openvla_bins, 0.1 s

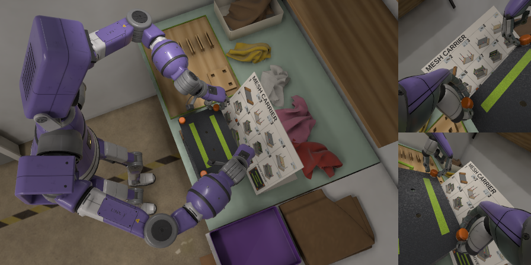R 157 105 1262, 5 36 93, 52 -81 28, 28, tips 15 25 124, 24 68 125, 7 68 125, -10 40 66. L 70 -106 1342, 5 35 94, -99 10 1, 26, tips 16 -25 124, 23 -65 125, 6 -67 125, -10 -42 56. Base. Camera 1414, -5 -35 -94

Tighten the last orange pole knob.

128 128 128 126 116 97 75 128 128 128 128 128 128 128 128 128 128 128 128 128 128 128 126 116 94 74 127 128 128 128 128 128 128 128 128 128 129 129 128 128 128
